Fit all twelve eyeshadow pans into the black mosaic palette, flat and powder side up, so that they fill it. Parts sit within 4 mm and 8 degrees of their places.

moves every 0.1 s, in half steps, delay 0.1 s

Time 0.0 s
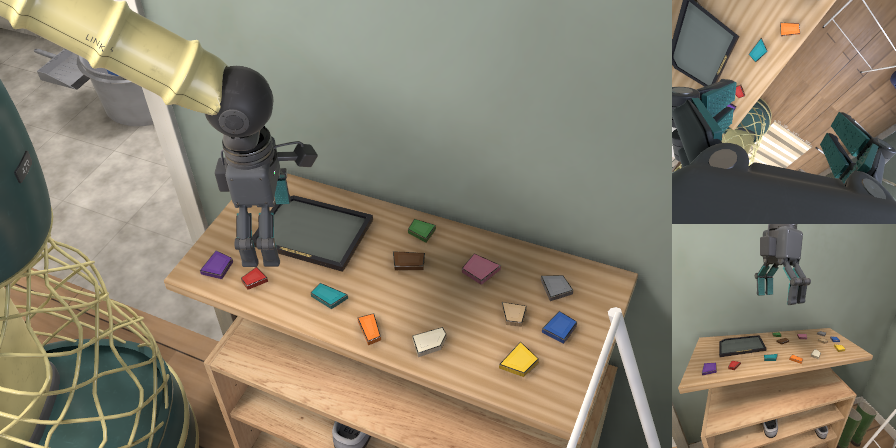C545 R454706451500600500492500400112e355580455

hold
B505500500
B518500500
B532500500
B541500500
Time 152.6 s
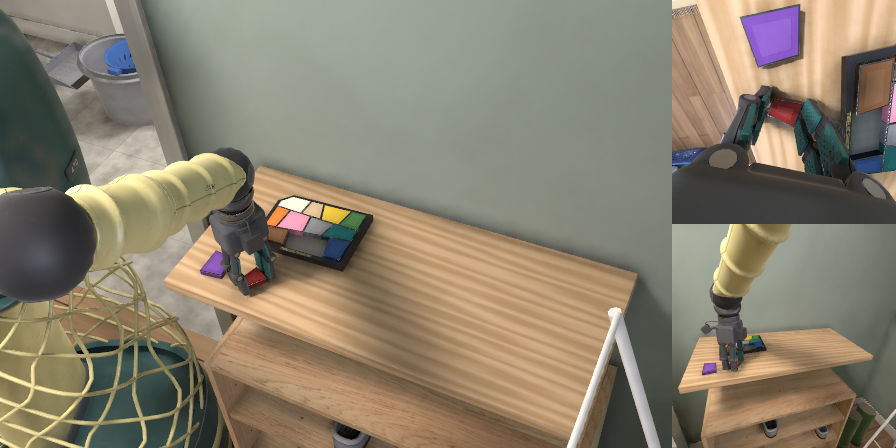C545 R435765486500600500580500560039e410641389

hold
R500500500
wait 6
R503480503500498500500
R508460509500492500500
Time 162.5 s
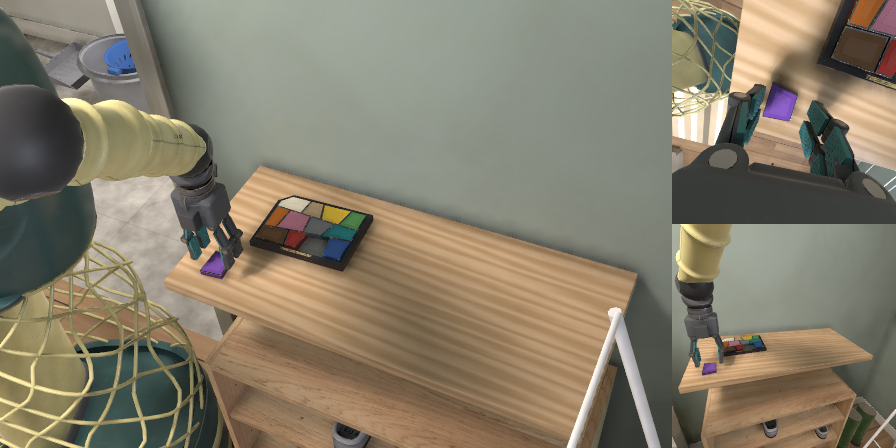C545 R419759495500600500590500457057e409622406

hold
hold
hold
hold
R501510499500502500500
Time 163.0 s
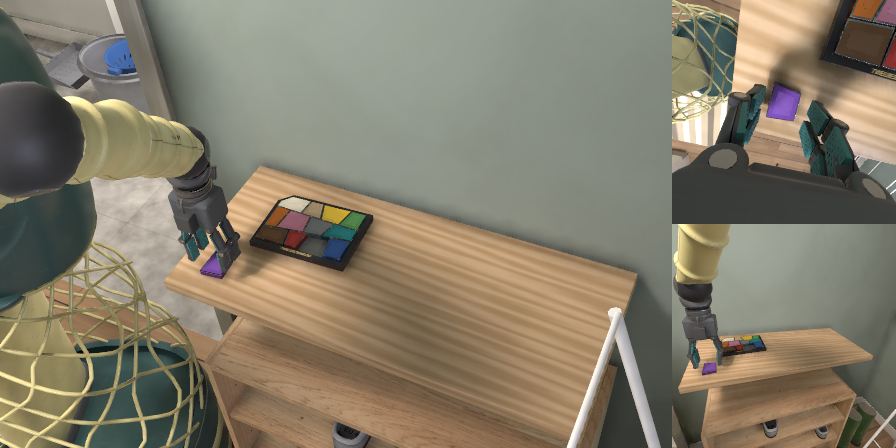C545 R418759495500600500589500454057e409621406

R503522497e513516502
R501526499
R499524499
R499514499
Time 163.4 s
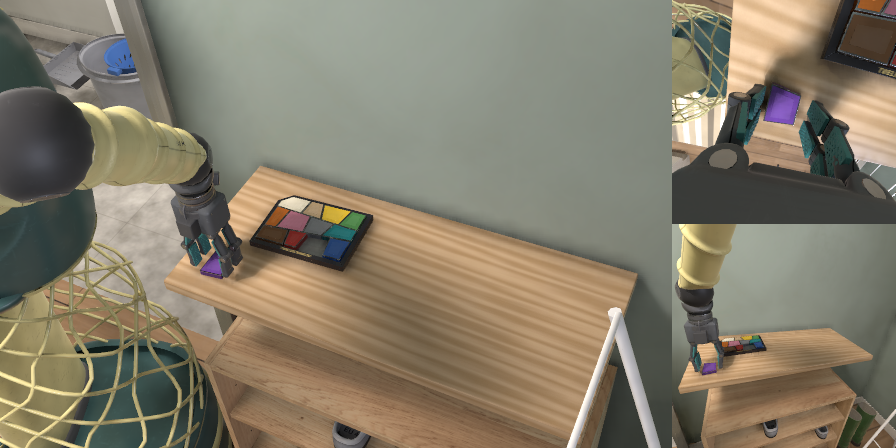C545 R419763495500600500588500453057e411624406

R500504500
hold
R500498500500500500490
hold
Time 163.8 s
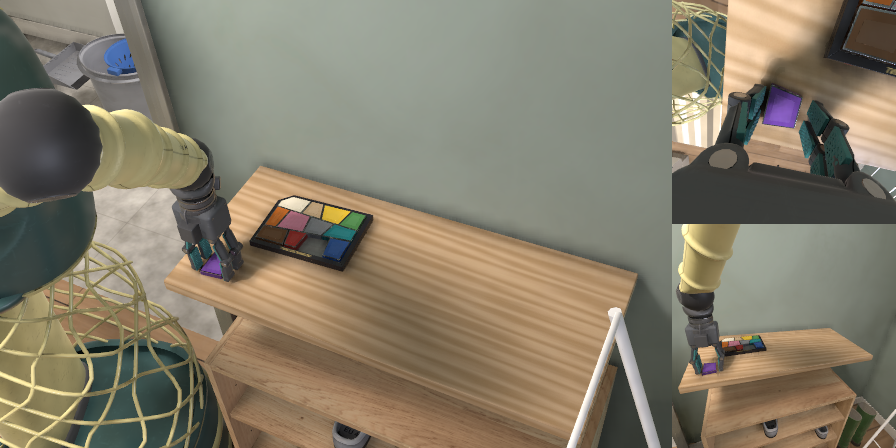C545 R419765495500600500588500453057e412625407

hold
hold
R500500503500500500492
hold
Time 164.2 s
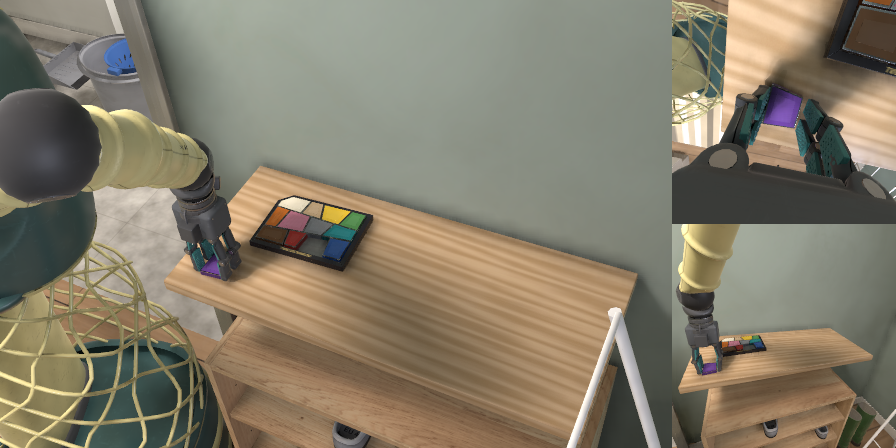C545 R419765495500600500588500453044e412625407

R500500500
hold
hold
hold
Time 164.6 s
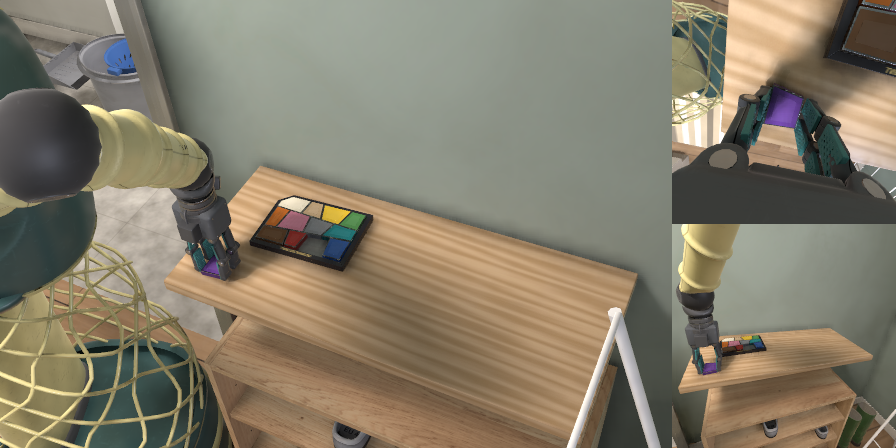C545 R419765495500600500588500453043e412625407

hold
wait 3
R504482502500496500500
R511464503500488500500e481488485
R521458502499478501500
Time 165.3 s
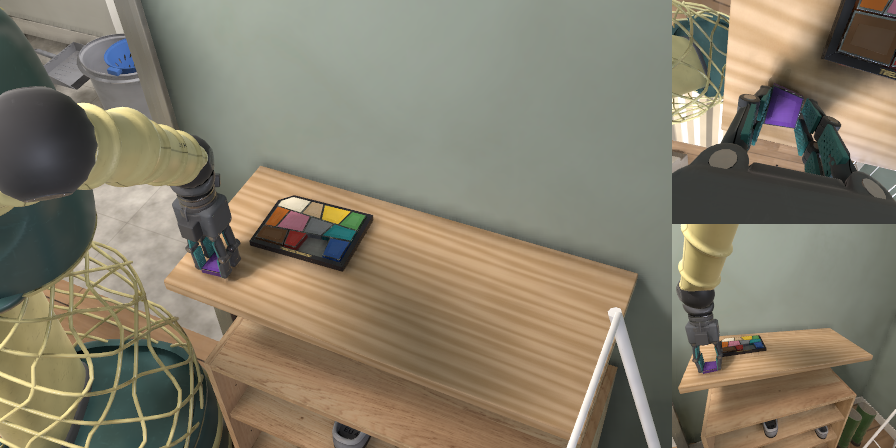C545 R419762495500600500589500455043e411624407

R530464503500468500500
R534472504500462500500e489506483
R535478506500462500500
R534482504500464500500
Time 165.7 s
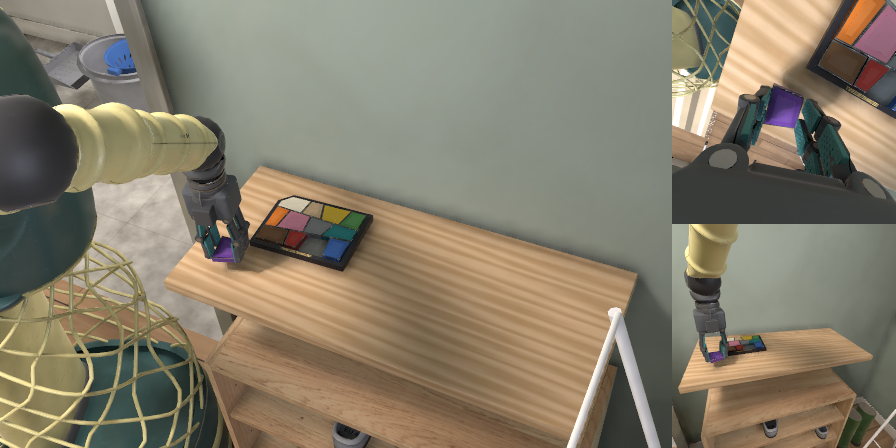C545 R426755495500600500598500478043e408623403

R534486504500464500500
R534490504500462500500e507518490
R535492506499462499500
R534494504499462499500
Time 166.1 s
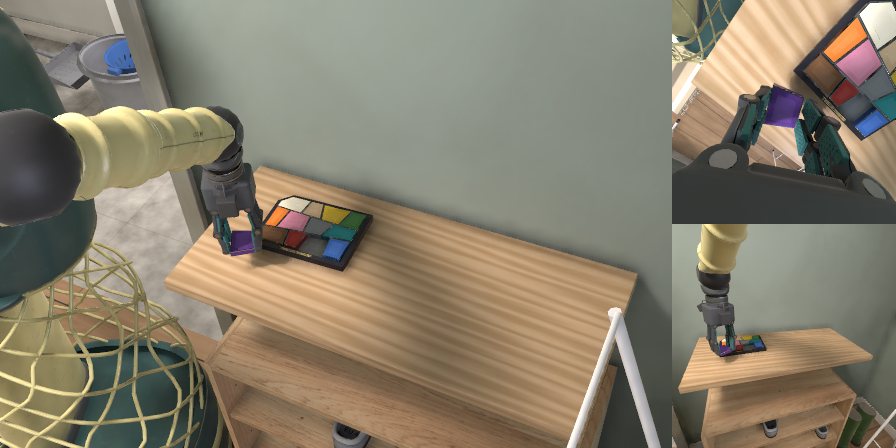C545 R433752496500600500600500506043e408626400

R534494504501462499500e510520493
R534498504500462500500
R534502504500464500500
R534502504500464500500e512522495
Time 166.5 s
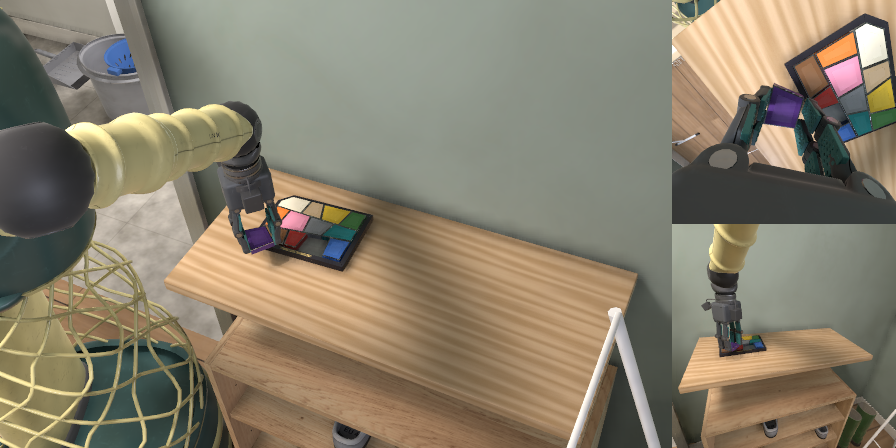C545 R441751497500600500594500535043e411629400

R532500503500462500500
R532502503501462499500
R534504504501464499500
R534508504499464499500e517524501
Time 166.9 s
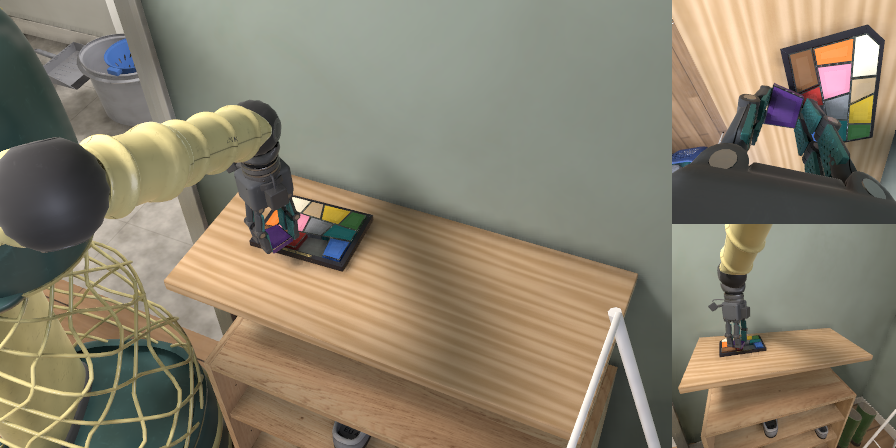C545 R448752497500600500580500560043e413634399

R534510504499462499500
R535512503501462499500
R534514504500464500500
R531514504500466500500
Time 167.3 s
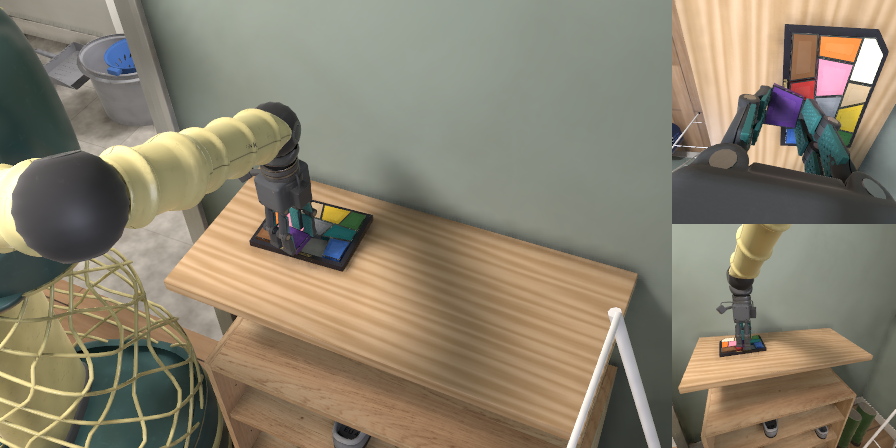C545 R456754498500600500560500580043e417639399

R527516505500472500500e515524502
R521514502500478497500
R514514501500486497500
R507508502500492500500
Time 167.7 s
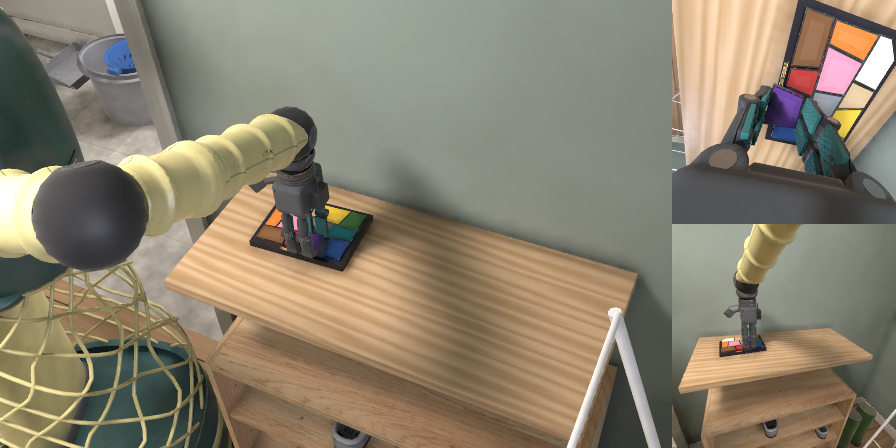C545 R461758498500600500544500590043e420643400

hold
R499500501
hold
hold
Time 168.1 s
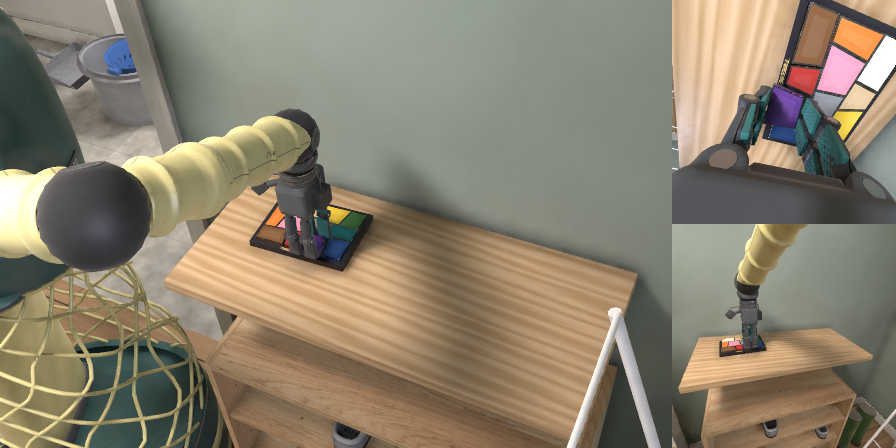C545 R462759499500600500542500591043e421644401

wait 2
R499502501
R499504501
R500504500
R500504500
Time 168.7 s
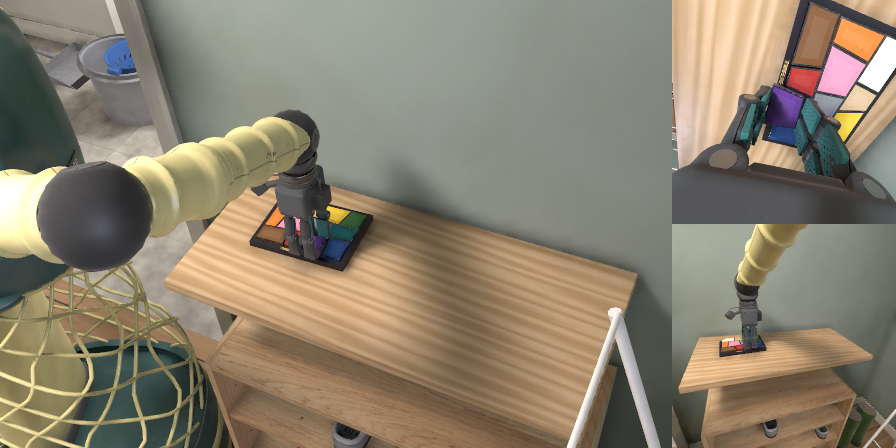C545 R461759499500600500542500591043e421644401

R499504501
R499504501
hold
R500502500
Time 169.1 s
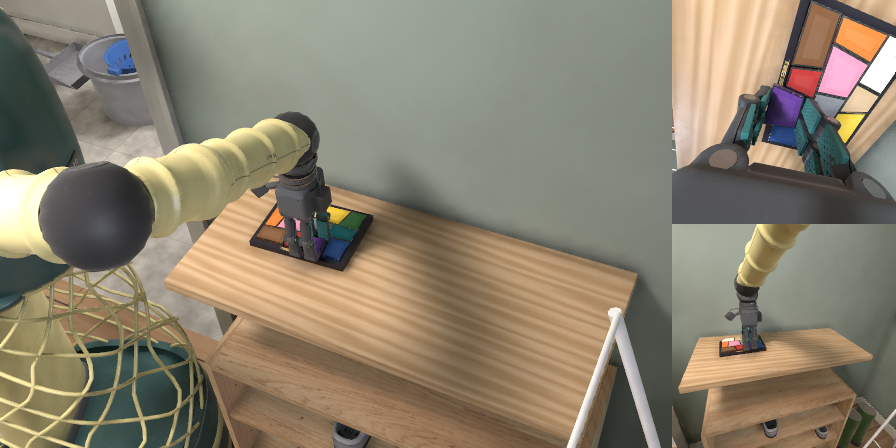C545 R461760499500600500542500591043e422645401

R500502500
R500502503
R500502503
hold
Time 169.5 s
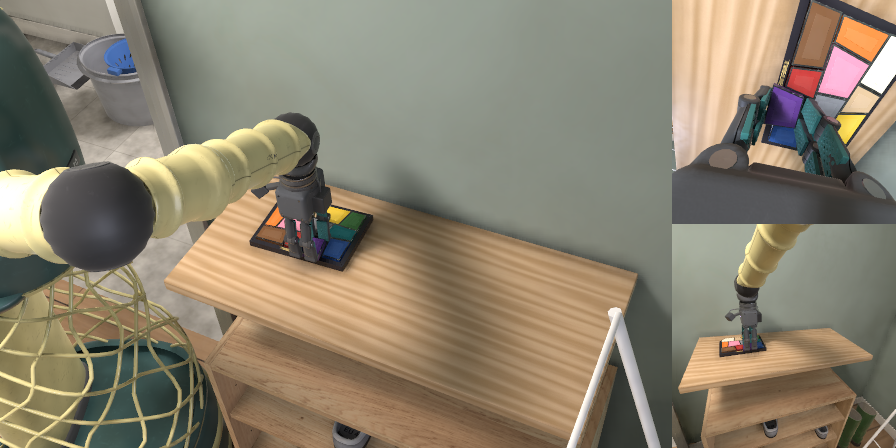C545 R461761499500600500542500591043e422645401

hold
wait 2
R501498501
R503500503
R503500506500498500500
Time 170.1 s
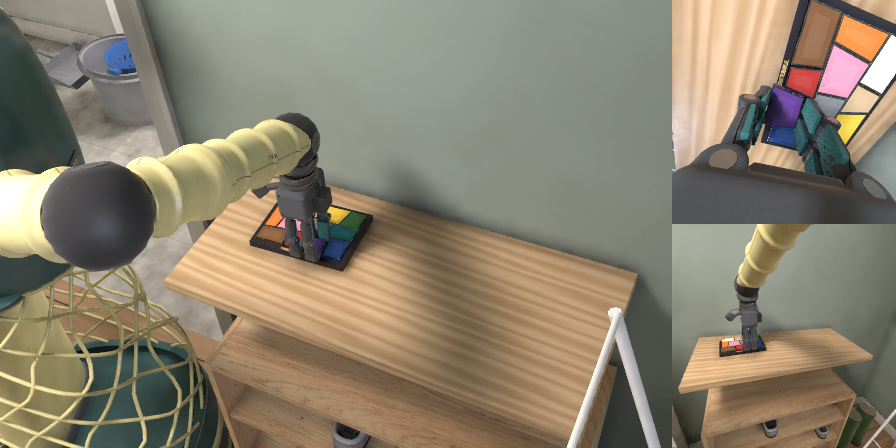C545 R462761499500600500542500591043e422645401

R501500507
R503500506
R503500506
R503500506
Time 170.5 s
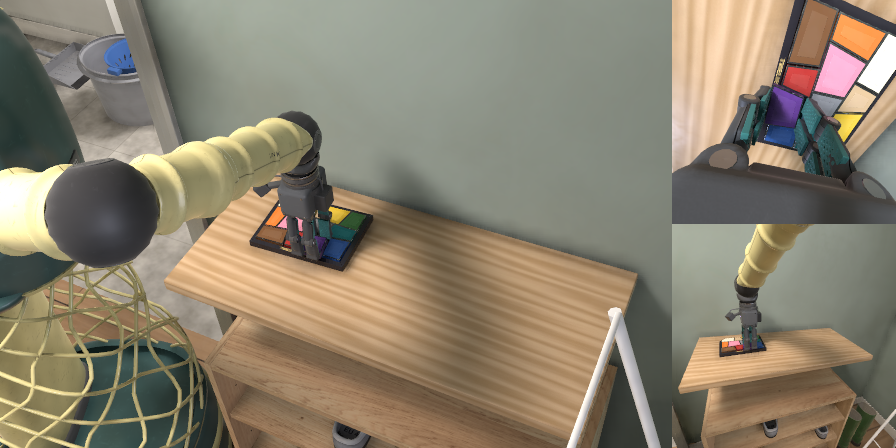C545 R462761500500600500541500591043e423645403

R503498506
R503498506
R503500506
R501500504
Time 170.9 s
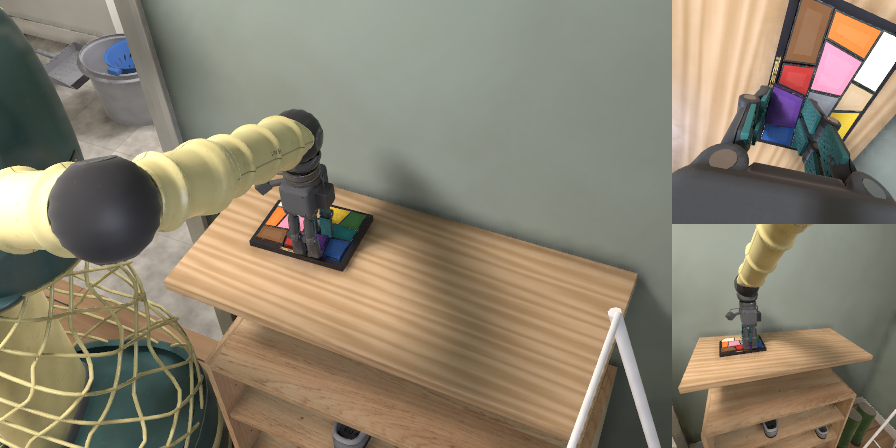C545 R463761501500600500541500591043e423645404

R501500504
hold
hold
R501502501
hold
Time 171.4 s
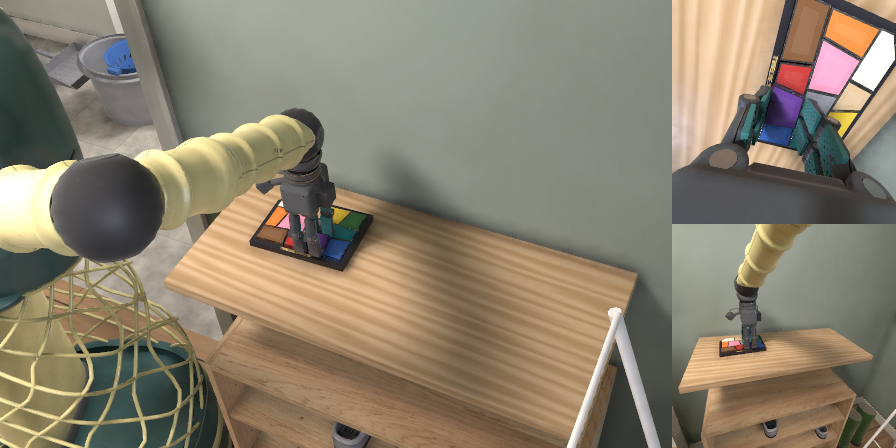C545 R463761502500600500541500591043e424645404

R499502501e502508496
hold
hold
hold
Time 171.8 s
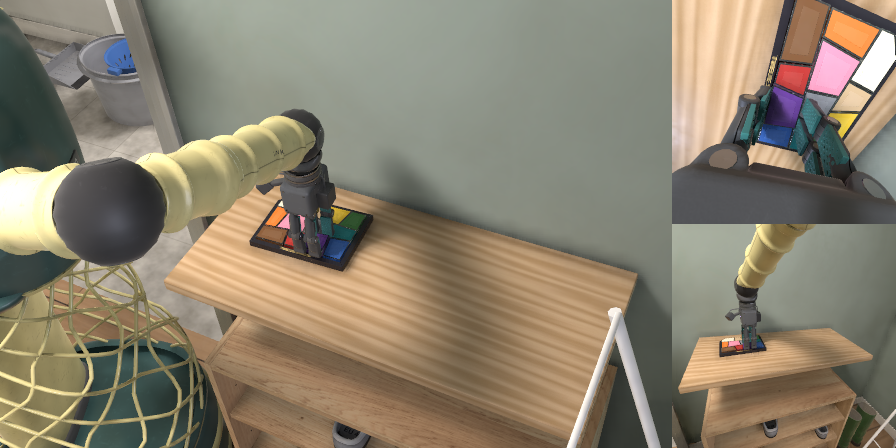C545 R463761502500600500541500591043e424646404

R500500500
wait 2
R500500500500500500515
R500500500500500500503
R500500500500500500510
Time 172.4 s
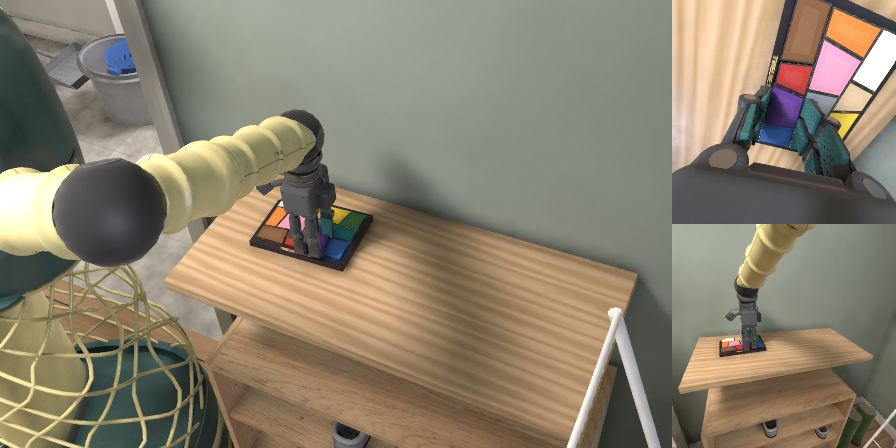C545 R463762502500600500541500591043e424646404

hold
hold
hold
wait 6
R497480503
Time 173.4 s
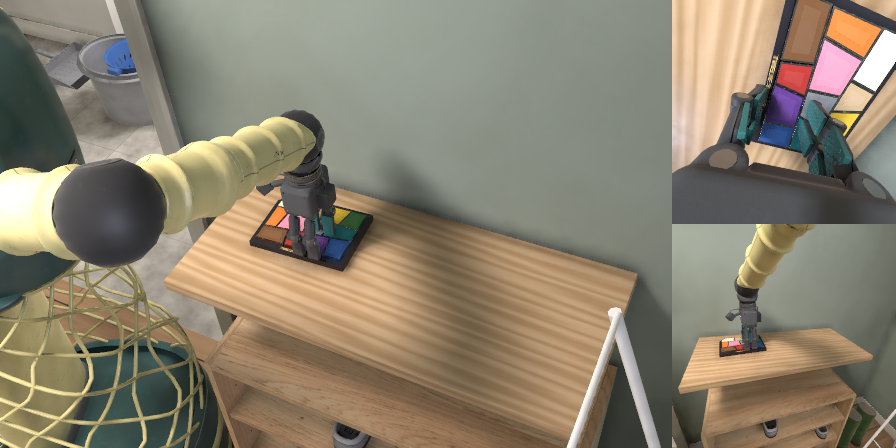C545 R463762502500600500541500591053e424646404

R493458501500500500516
R475438496
R456430491500500500528e462464473
R442432488
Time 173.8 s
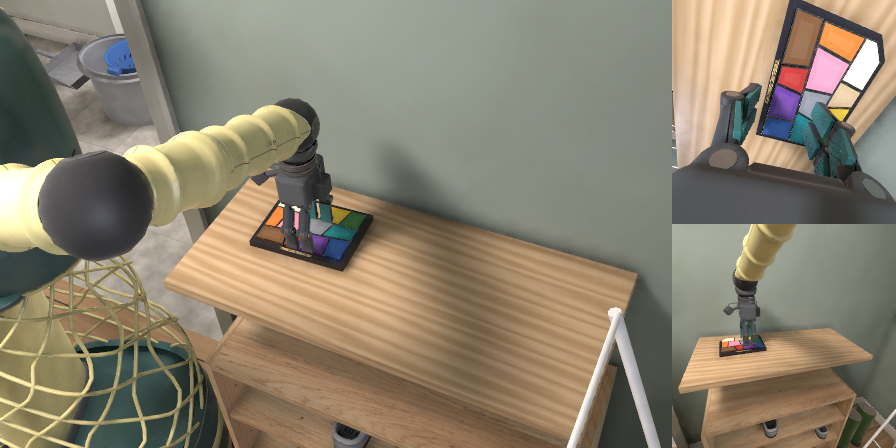C545 R461754502500600500541500591069e420641402

R435440486500500500520
R428448484e452470465
R427454486
R444470486
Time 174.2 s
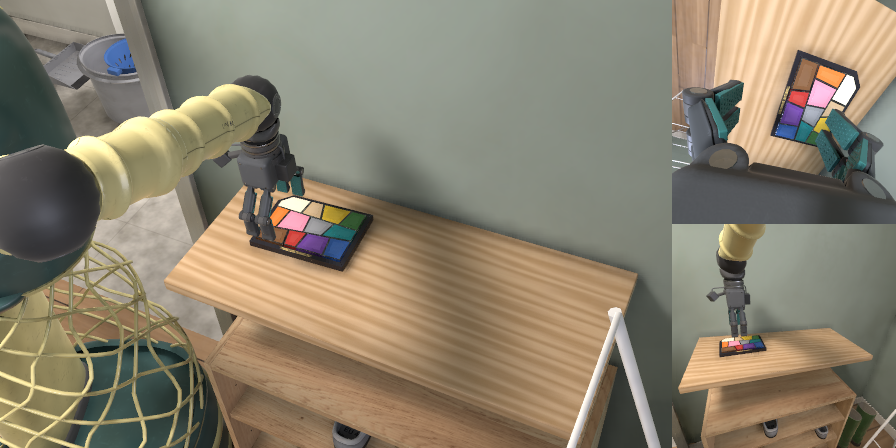C545 R447740499501600500541499591101e410633395

R464484490
R483494496
hold
R499500501
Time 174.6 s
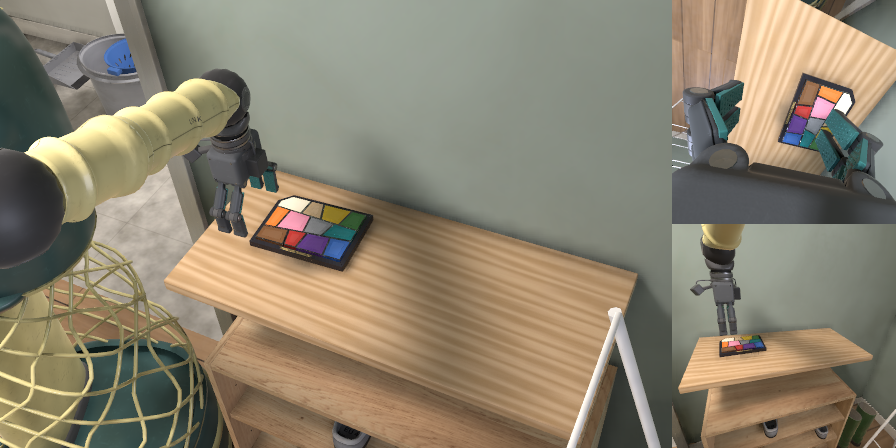C545 R438736496501600500541499591101e404630391

hold
hold
hold
hold
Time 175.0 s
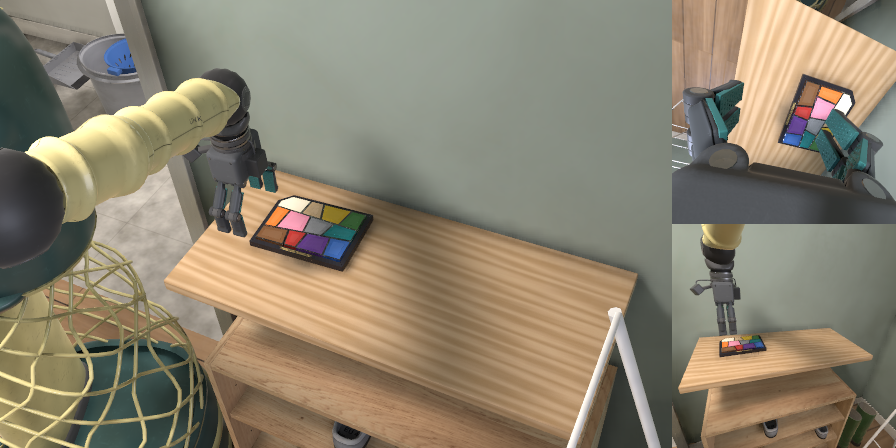C545 R438736496500600500541500591101e404630391

hold
hold
hold
hold
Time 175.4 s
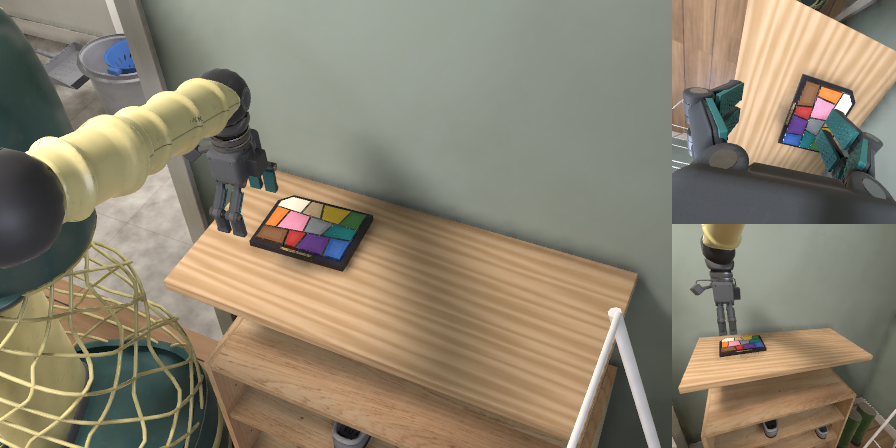C545 R438736497500600500541500591101e404630391

done
